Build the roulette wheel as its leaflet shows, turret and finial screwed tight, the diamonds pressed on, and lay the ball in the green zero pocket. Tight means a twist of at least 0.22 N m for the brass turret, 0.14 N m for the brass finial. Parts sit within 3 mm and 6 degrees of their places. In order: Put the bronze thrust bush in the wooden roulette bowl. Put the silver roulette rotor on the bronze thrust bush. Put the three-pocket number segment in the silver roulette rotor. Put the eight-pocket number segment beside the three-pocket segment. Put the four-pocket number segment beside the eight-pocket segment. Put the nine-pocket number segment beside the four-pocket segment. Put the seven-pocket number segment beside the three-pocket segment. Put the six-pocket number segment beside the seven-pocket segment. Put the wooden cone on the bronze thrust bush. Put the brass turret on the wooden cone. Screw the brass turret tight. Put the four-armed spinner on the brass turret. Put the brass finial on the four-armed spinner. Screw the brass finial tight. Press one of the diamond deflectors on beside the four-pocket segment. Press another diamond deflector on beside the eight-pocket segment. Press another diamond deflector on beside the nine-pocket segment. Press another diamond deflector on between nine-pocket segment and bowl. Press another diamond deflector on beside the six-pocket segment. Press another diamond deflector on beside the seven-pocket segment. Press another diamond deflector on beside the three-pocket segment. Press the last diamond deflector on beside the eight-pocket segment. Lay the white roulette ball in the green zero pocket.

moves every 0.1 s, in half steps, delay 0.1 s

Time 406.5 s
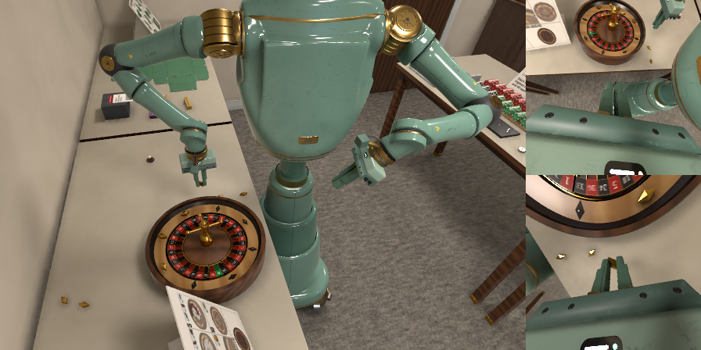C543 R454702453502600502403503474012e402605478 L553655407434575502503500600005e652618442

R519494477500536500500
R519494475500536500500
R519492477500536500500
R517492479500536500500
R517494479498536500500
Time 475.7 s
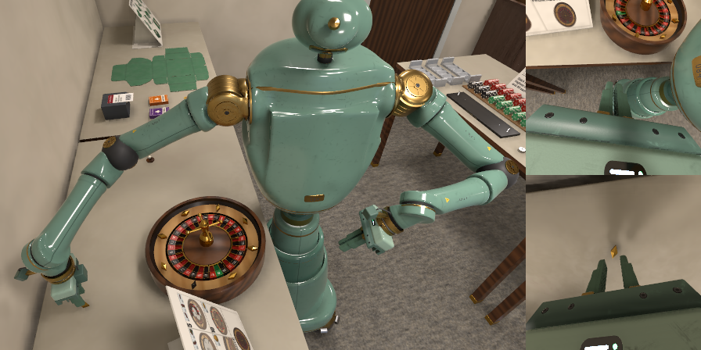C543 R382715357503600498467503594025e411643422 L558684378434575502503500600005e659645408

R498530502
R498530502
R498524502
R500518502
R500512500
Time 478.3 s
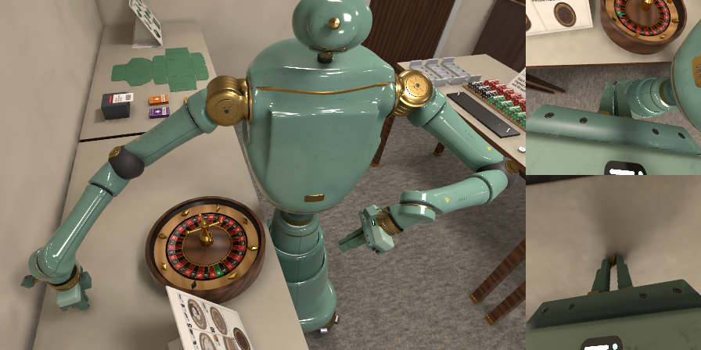C543 R381724357503600498467503594013e415648419 L558684378434575502503500600005e659645408

R512458503500496500500
R520448505500492500500
R536442506500480500500e478462531
R550444507500470500500
R556456507502468498500
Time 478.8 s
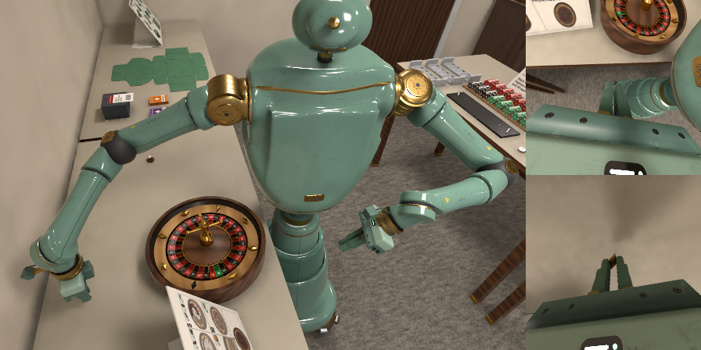C543 R387711357502600498457503590013e410641425 L557684378434575502503500600005e659645408

R556470507502468498500
R554478507502466498500
R552484507500464498500
R552488507500464498500
R552488507500466500500
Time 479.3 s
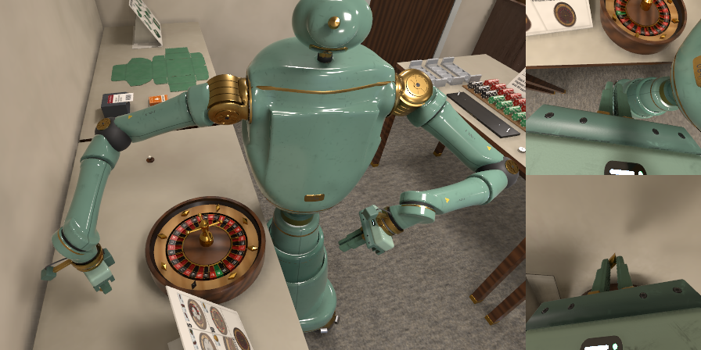C543 R402704358503600499431503572013e407634430 L557684378434575502503500600005e659644408

R550488507500466500500e500502506
R550488505500466500500
R552488505500466498500
R552488505500464498500
R550490507502464500500
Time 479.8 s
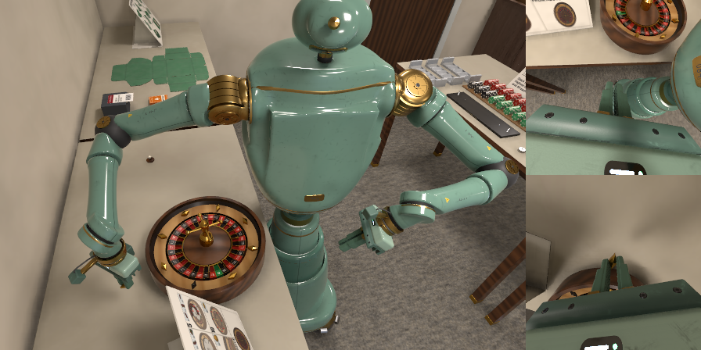C543 R417701359503600500411503546013e406633431 L557684378434575502503500600005e659645408

R552490507502466500500
R556490505500466498500e500500492
R562492506500466498500
R566496508500466500500
R570498508500464500500
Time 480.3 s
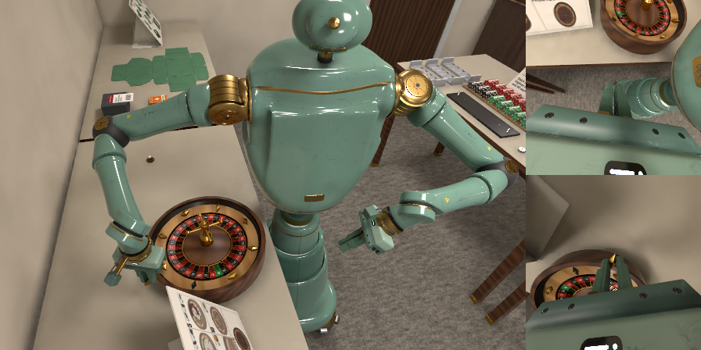C543 R433699360502600502401502515013e406632428 L557684378434575502503500600005e659645408

R572498506500464498500e511532485
R572498506500466498500
R570500508500468500500
R564500508500468500500
R552508507500474498500
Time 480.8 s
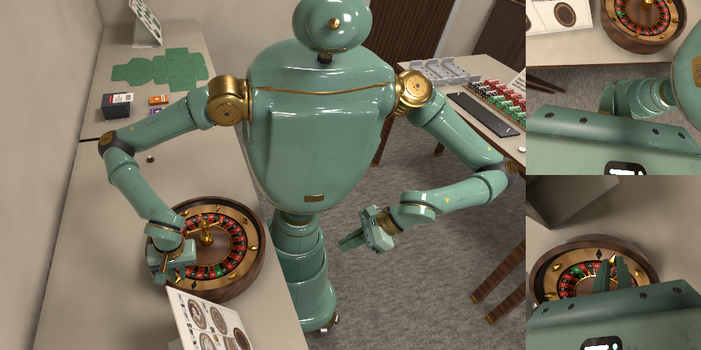C543 R452699362501600502402502483013e409639423 L557684378434575502503500600005e659645408

R534516506500484498500
R520526505500492500500
R510532503
R504528500e514526509
R502520502
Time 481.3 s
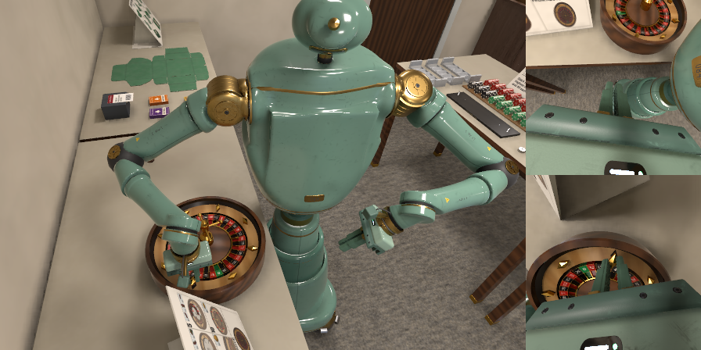C543 R460705363502600503404502472013e414647421 L558684378434575502503500600005e659645408

hold
R500502500
R500500500
hold
hold
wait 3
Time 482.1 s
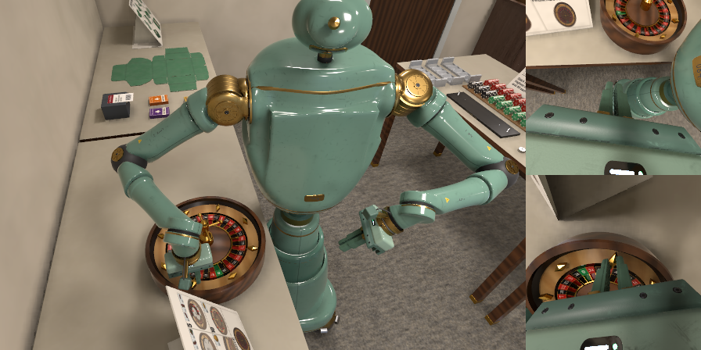C543 R460707363502600503404502472013e415650422 L558684378434575502503500600005e659645408

hold
R496504502
R494508504
R496508504
R500508502
R500506502
R500504502
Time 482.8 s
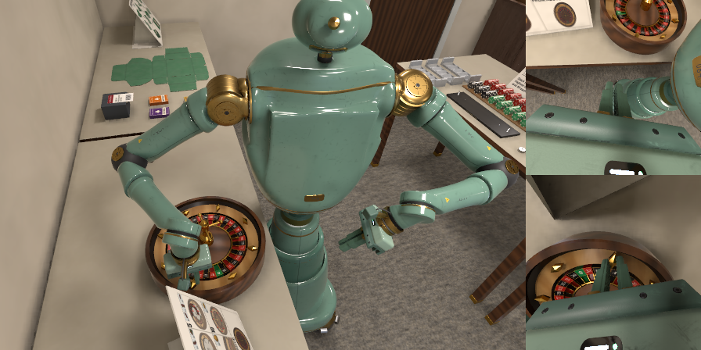C543 R459709364502600503404502472013e415650423 L557684378434575502503500600005e659645408

R500502500
R500504500
R500504500
R500506500
hold
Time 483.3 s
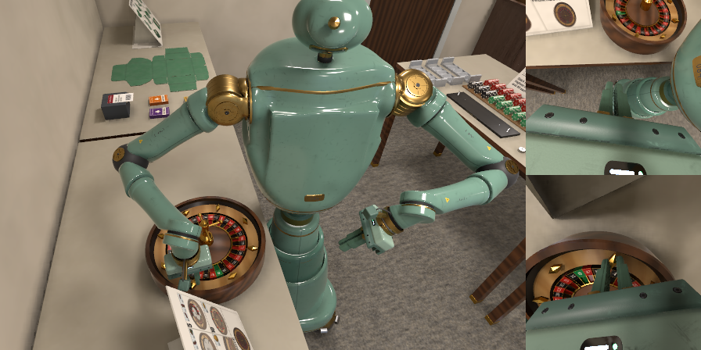C543 R459710364502600503404502472013e415651424 L558684378434575502503500600005e659645408

R500502500
R500502500
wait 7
R500504498
R502508498
R502512498
R500516498500498498500
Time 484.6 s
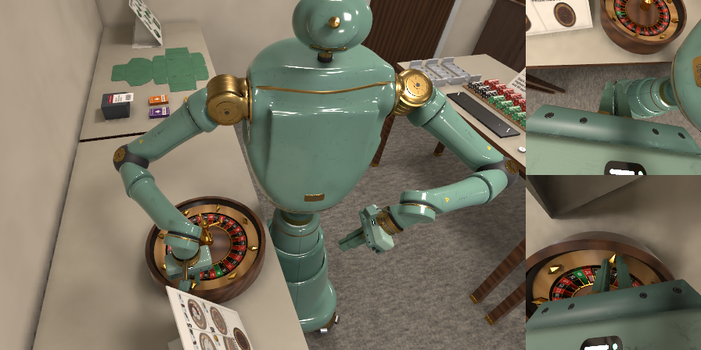C543 R459711364501600503404502472013e415651424 L558684378434575502503500600005e659645408

hold
R500514498
R500512498500500500500
R502510498
R502508498
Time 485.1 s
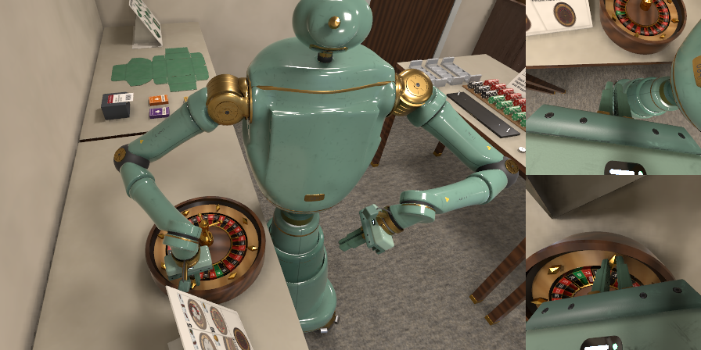C543 R459711364502600503404503472013e416651424 L558684378434575502503500600005e659645408

hold
R500506498500504500500
R500506498500508500500
hold
hold
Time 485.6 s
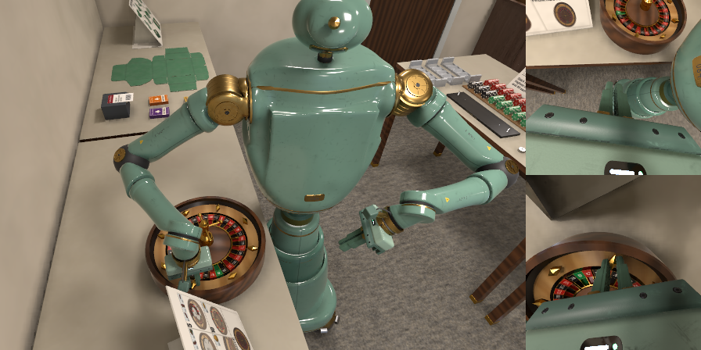C543 R459711364502600503404502474013e416651424 L558684378434575502503500600005e659645408

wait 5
R500506498498502498514
R500506498498502498504
R500506498500502500500
R502504500
hold
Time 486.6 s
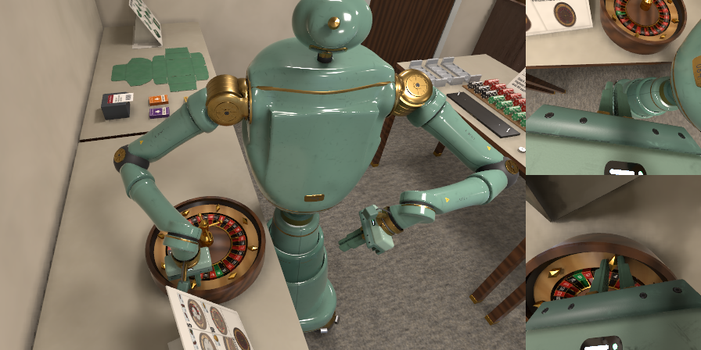C543 R459712364502600502403503475016e416652424 L558684378434575502503500600005e659645408

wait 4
R500496500
R500492500
R500486500
R500484500
R500478500
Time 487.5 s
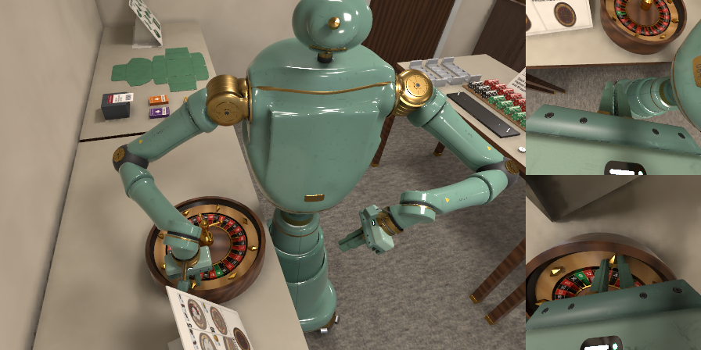C543 R459710364502600502403503475016e415651424 L558684378434575502503500600005e659645408

R500470500
R500458500e488478493
R500452502
R500468502
R500488502
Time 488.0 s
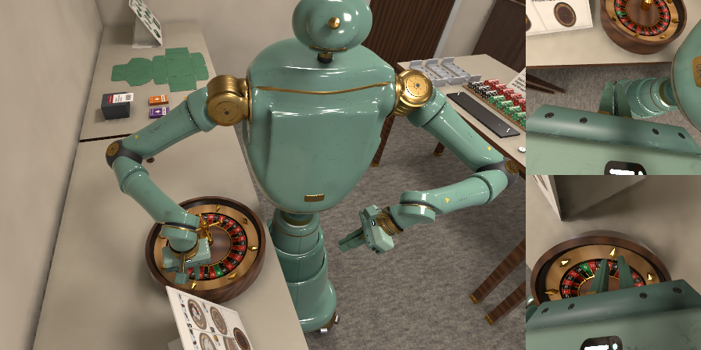C543 R459701364502600502403503475016e412645422 L558684378434575502503500600005e659645408

hold
R500500500
hold
hold
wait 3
R490500505498502500500
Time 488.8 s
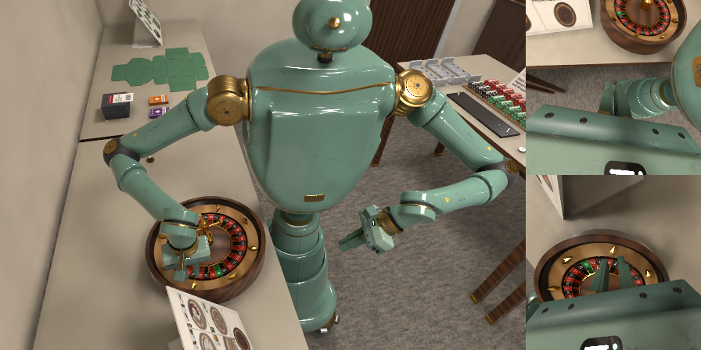C543 R459700364502600502403503475016e412644421 L558684378434575502503500600005e659645408

R477500513
R463502524496504498500e476456537
R452504529494506498500e477458557
R446506535492506498500e489486580
R442506539492508498500
